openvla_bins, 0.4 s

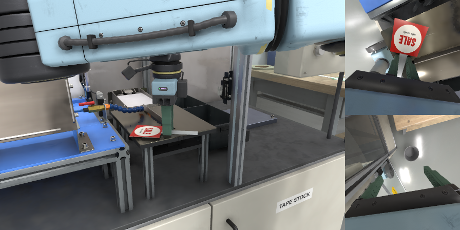R 743 -251 834, 1 94 33, 89 -16 42, 110. L -11 29 604, 1 94 33, 12 -33 94, 20. Camera 402, -1 -94 -33

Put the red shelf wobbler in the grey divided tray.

128 128 128 128 128 128 255 126 113 124 128 128 128 40
